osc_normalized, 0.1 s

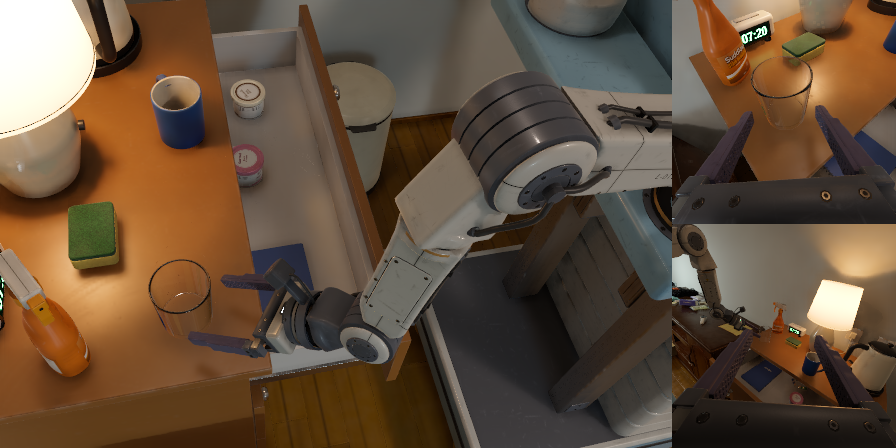R 458 -315 1196, 82 57 -9, 58 -81 8, 80. L 850 110 885, 70 -49 -52, -57 -82 0, 80. Camera 839 517 1675, -18 -53 -82, -97 22 7

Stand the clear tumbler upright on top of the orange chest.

[0.000, 0.000, 0.000, 0.000, 0.000, 0.000, -1.00, -0.036, 0.032, 0.065, 0.000, 0.000, 0.000, -1.00]
